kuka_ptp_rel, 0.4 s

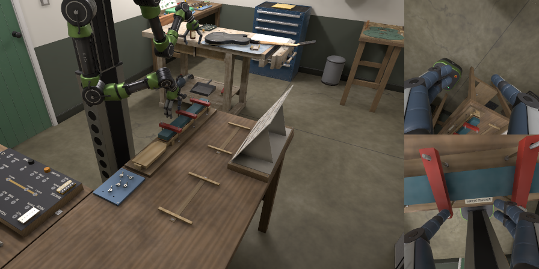R joints -36 -7 114 31 -82 129, 346 44 985, 0 -1 -100, 0 -100 1, 81, tips 0 -50 145, 12 48 147, -12 48 147. L joints 98 19 111 39 -108 131, 79 701 1147, 0 0 -100, 87 50 0, 71, tips 0 45 145, 12 -43 146, -12 -44 146. Torso joints 782. Base. Camera 1129 -1088 1787, -39 72 -57, 88 48 2

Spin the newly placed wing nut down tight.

R: PTP_REL {A1 -0.84, A2 -1.25, A3 0.98, A4 -0.34, A5 0.63, A6 0.56}
R: GRIP(76.1)
L: PTP_REL {A1 -0.01, A2 0.05, A3 -0.12, A4 -0.02, A5 0.05, A6 -0.03}
